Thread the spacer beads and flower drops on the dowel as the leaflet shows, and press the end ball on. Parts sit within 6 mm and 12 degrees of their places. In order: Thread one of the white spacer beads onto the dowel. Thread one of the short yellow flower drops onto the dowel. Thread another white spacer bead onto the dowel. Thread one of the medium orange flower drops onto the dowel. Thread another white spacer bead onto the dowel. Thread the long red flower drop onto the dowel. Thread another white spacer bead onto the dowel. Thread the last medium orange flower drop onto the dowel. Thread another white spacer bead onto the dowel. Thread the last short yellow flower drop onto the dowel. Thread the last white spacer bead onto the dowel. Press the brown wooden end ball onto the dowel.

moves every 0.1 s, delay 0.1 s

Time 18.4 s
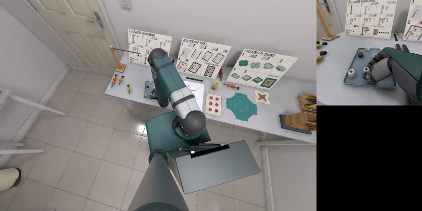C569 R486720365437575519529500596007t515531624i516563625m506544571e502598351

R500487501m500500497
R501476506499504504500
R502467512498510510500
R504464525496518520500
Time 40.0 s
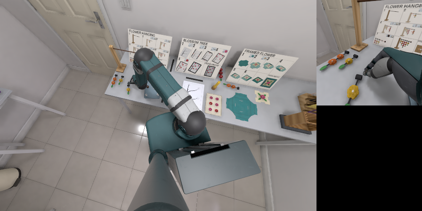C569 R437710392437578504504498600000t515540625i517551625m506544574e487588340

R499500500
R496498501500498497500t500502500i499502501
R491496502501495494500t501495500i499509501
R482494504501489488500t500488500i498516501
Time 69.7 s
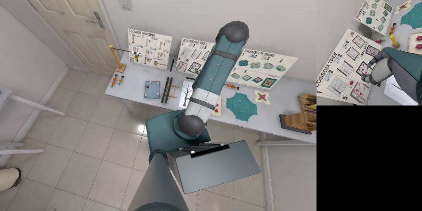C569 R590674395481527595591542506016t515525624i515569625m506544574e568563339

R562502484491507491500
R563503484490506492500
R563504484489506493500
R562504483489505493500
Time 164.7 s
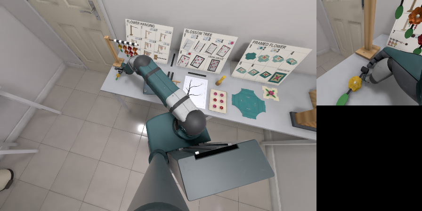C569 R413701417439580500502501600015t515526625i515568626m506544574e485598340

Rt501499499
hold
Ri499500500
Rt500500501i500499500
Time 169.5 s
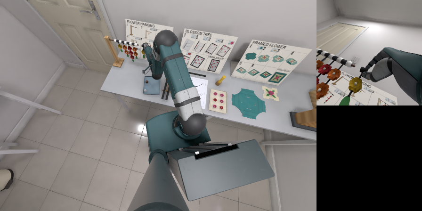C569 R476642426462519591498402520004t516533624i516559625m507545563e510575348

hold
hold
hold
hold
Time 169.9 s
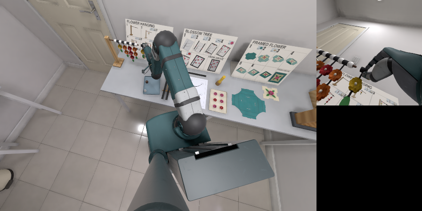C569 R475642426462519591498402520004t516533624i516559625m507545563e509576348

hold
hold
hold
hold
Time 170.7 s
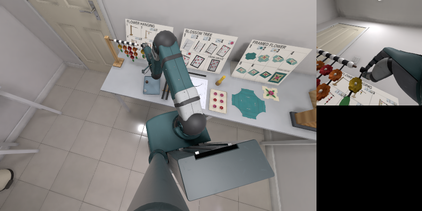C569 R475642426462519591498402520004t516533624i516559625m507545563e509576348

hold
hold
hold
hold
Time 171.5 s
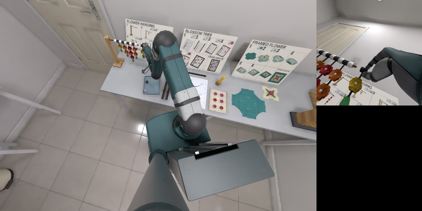C569 R475642426462519591498402520004t516533624i516559625m507545563e509576348

hold
hold
hold
R496501501503500500500
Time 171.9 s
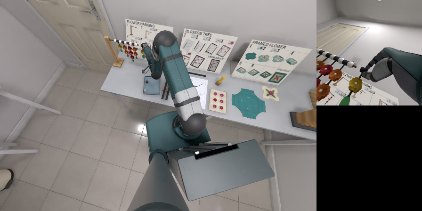C569 R475642426462519591498402520004t516533624i516559625m507545563e509576348

R492501501505500500500
R491501502505500499500
R492501501503500499500
R493500502502499500500
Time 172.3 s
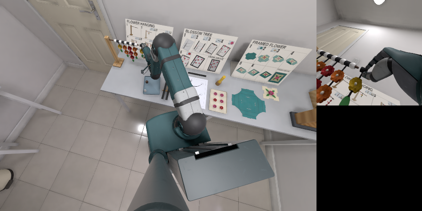C569 R473642426462515591497401515004t516533624i516559625m507545563e508579348

R493500502
R492500502500499500500
R491500502500499500500t503510497
R490500503500498500500
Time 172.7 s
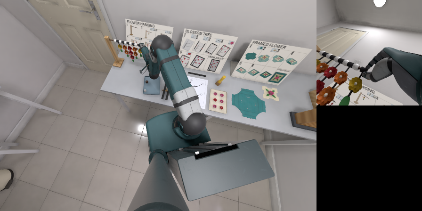C569 R470642427461513591497401513004t516533624i516559625m507545563e507580348

R488500503
R487500503500498500500
R489500503
R494500502
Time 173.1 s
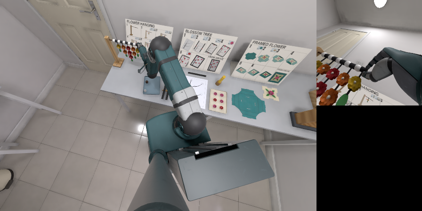C569 R465642429459513590497401513004t518533624i516559625m507545563e505582348

R498500501t500509497
hold
hold
Rt500505499i500495499
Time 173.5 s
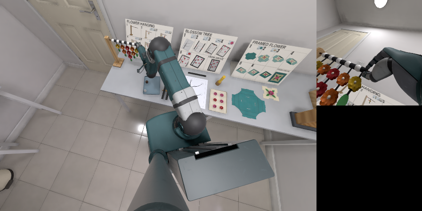C569 R463642429458513590496401513004t517533624i516559625m507545563e504582348

Rt501500500i500499500
Rt500498500i500502500
Rt500496500i500504500
Rt500494500i500507500m500500502
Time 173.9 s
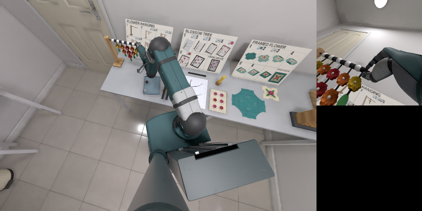C569 R463642429458513590496401513008t517531624i516562626m507545563e504582348

Rt499493500i499507500m500501504
Rt499496500i500504500m500500505
Rt499499500m500498508
R501500500m500497505
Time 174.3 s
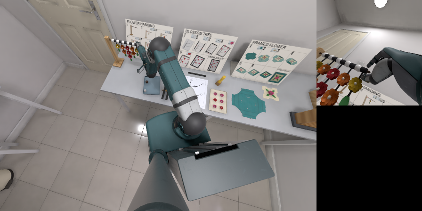C569 R463642429458513590496401513017t516525624i516568626m507545568e504582348

Ri499499500m500499504
R503500499m500500502
R507500498
R514501494498501501500m499500502
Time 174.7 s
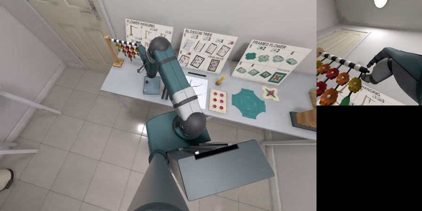C569 R464642429459513590497401513015t516525624i515568626m507543573e504582348

R521503488495501501500
R523510477488499503500
R519519465480495506500
R516525457473494508500
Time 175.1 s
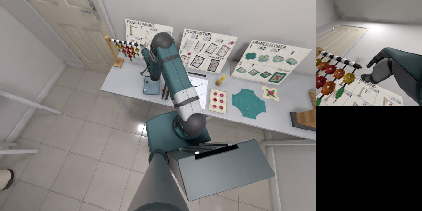C569 R473647419456526586501405530015t516525624i515568626m506543574e508575347

R516527454470495509500
R516528454470496510500
R514529454470498510500
R513530454469499510500
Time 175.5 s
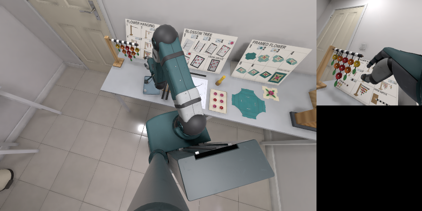C569 R478658401446549568510423563015t516525624i515568626m506543574e509568344

R513529454469501510500
R513530454469503509500
R513530454469504509500
R512531455470506508500
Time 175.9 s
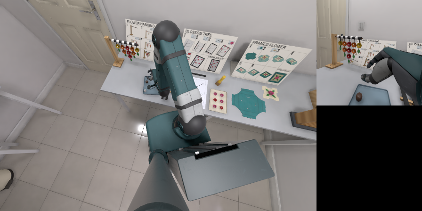C569 R484672380438566543521461590015t516525624i515568626m506543574e509563341

R508533457471506507500
R501533466476505505500
R492531480484501502500
R487525492492498500500
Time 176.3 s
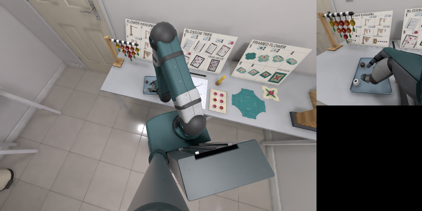C569 R485687362434572520530501595015t516525624i515568626m506543574e505565341

R488516499497498500500
R493508501
hold
hold
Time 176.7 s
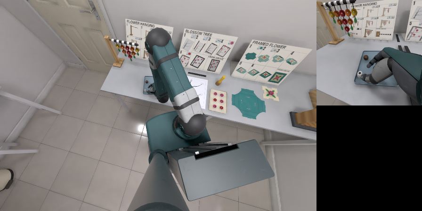C569 R481692362433572517528504596015t516525624i515568626m506543574e502569341

R500500500
hold
R499501500
R498502501500499500500
R495506501
R491510502500498500500
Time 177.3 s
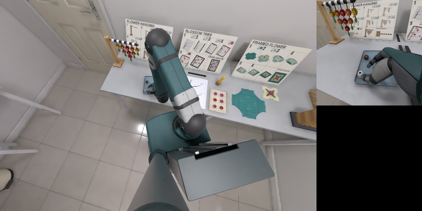C569 R481693362433573516528504596015t516525624i515568626m506543574e502569341

R489512503500498500500
R489513503500497500500
R491511502
R494507501
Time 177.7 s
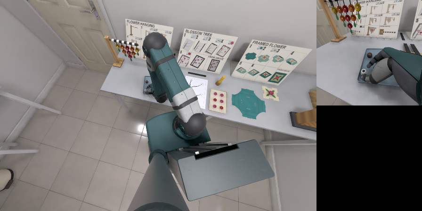C569 R476698363433573514524503597015t516525624i515568626m506543574e498575342

R497504500500499500500
hold
hold
Rt499500500
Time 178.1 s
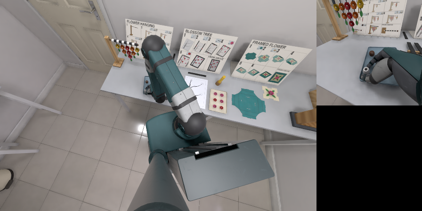C569 R475700363433573514523503597014t515526624i515568626m506543574e498576342

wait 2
R500499501t500505500i501494500
hold
Ri501493500
Rt500504500i500493500
Rt500503499i500495498m500501499
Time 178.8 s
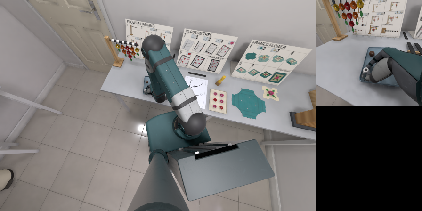C569 R475699363433573514523503597008t515529625i516562626m506543574e498576342

Rt500505499i500495498m501500497
Rt500506498
R500500501t500509498i501494499m500500497
Rt500508498m500500497
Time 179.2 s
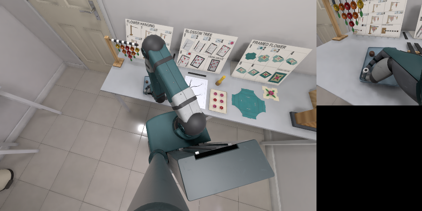C569 R475699363433573514523503597008t515529624i515561626m507543572e498576342

hold
R501499500i501493498m500500497
R501494500
R500487501500501501500
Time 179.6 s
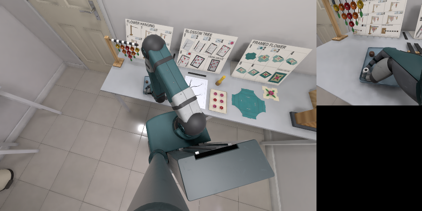C569 R475699364433573514523503597007t515530624i516561626m507544568e498576342

R501476506499504504500m500500498
R502468514498509510500
R505464527497517520500
R507464539496524529500
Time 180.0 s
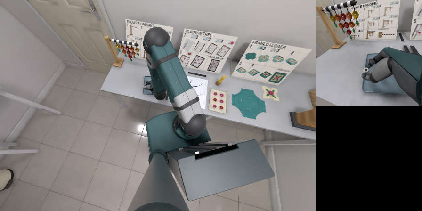C569 R476685370424562522536511593007t515530624i516561626m507544566e503565339

R508465546495525534500
R508466548495524536500
R509466548496522537500
R509466548497520538500
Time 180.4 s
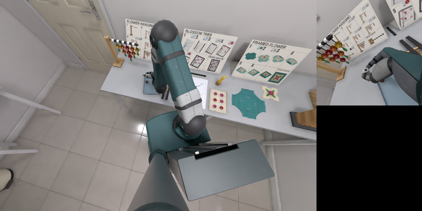C569 R478671389415526545552537577007t515530624i516561626m507544566e507562339

R508467548497518539500
R507467547497516539500
R506466547496514539500
R503466546497511538500
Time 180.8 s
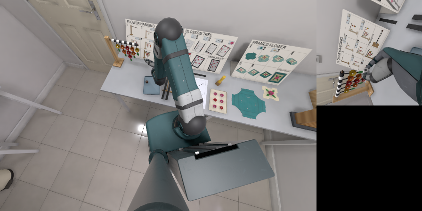C569 R481653412430477568535571561007t515530624i516561626m507544566e512560340

R493473540498506530500
R484482531498502521500
R483490519499500511500
R487497508499499504500
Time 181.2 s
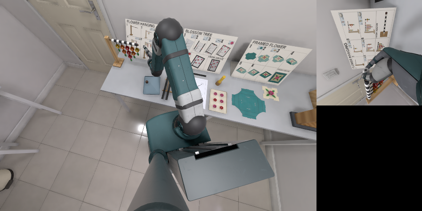C569 R477643426445457572513581558007t515530624i516561626m507544566e511561340

R493500502
hold
R499500500500500499500
R500500500
hold
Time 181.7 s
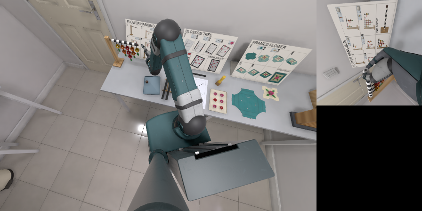C569 R475643427444457571512581558007t515530624i516561626m507544566e510561340

hold
R496501501502499499500
R492502502505499498500
R491502503505498499500
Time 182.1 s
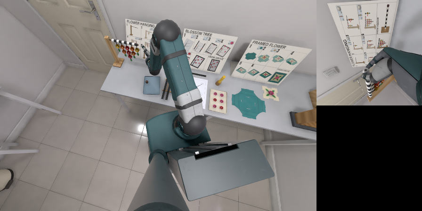C569 R473643427443457570512580559007t515530624i516561626m507544566e510562341

R492501503503499499500
R493500502501499500500
R492500502500499500500
R492500502500499500500
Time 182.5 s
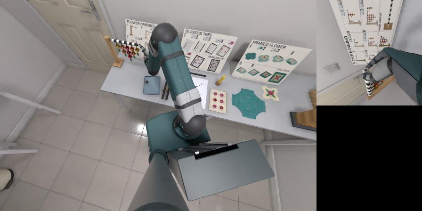C569 R470644428442454567512577563007t515530624i516561626m507544566e508565342

R491500502500499500500
R490500503500499500500
R489500503500498500500
R488500503
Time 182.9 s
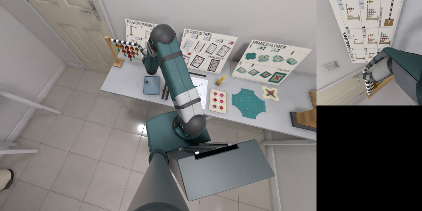C569 R466644429440454566511577563007t515530624i516561626m507544566e506566342

R489500503500498500500
R493500502
hold
hold
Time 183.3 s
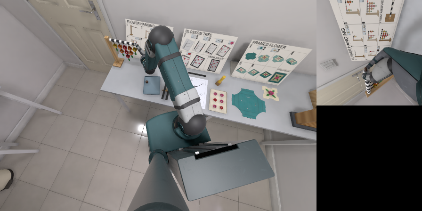C569 R462644430439454565509577563007t515530624i516561626m507544566e505567342

hold
Rt500503499i500497499
R501500500t500501500i500499500
Rt500498500i500502500
R502499500500500500500t500496500i500504500
R506499499500501500500t500492500i500510500m500500502
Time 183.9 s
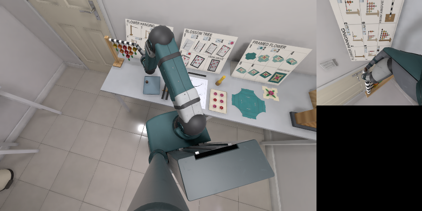C569 R463644430439454565510577563011t515527624i516563626m507544566e505567342

R511500496500501499500m500499503
R520503491501502496500t500498500i499505500m500498504
R528507485501503490500m500499504
R528516475502501477500m500501505
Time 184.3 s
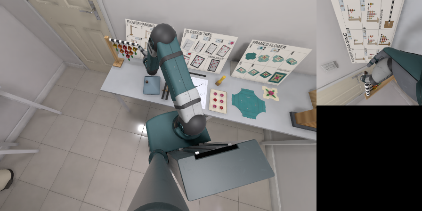C569 R469645427439457566515576563019t515522625i515571626m507542570e507566342

R523524467503497465500
R520529462503494459500m500501502
R519530462503492457500
R518530462503489458500
